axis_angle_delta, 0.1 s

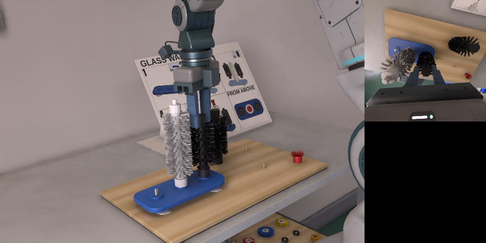R 538 38 172, 0 0 -100, 49 -87 1, 33. Camera -234 418 434, 88 -38 -29, -42 -91 -7

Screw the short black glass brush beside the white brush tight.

position: 0.1 -0.1 -0.1; rotation: 0.00 0.00 1.00 28.5
